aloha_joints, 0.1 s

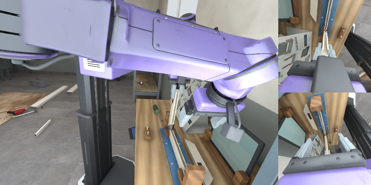R joints 97 64 76 101 -31 -91 -57, 463 -227 285, -21 46 -86, -91 -41 0, 85. L joints 114 26 59 123 -60 -73 44, 360 48 242, 0 -1 -100, -91 -41 0, 22. Torso joints 837. Base. Camera 429 -604 496, -35 86 -37, 92 40 5
[1.997, 0.445, 1.035, 2.141, -1.054, -1.272, 0.761, 0.23, 1.695, 1.123, 1.320, 1.766, -0.540, -1.594, -0.989, 0.91, 0.837, 0.000, 0.000, 0.000]

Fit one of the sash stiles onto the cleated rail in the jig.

[1.946, 0.424, 1.001, 2.126, -1.130, -1.236, 0.773, 0.01, 1.695, 1.123, 1.320, 1.766, -0.540, -1.595, -0.988, 0.91, 0.837, 0.000, 0.000, 0.001]
